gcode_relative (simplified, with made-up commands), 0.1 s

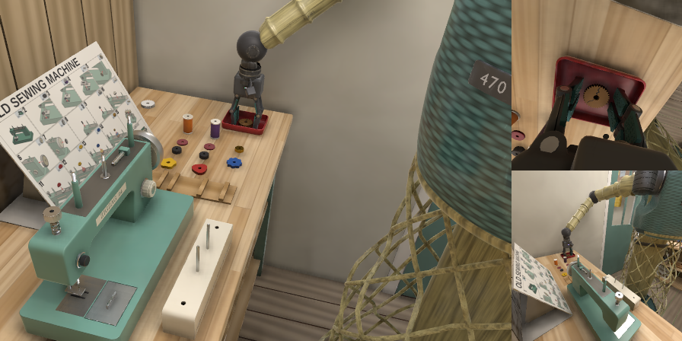R 60 -805 22, 0 0 -100, -77 64 0, 56. Base. Camera 634 266 694, -41 -70 -58, -89 45 9

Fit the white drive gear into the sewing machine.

G91 G1 X-0.2 Y-0.4 Z7.4
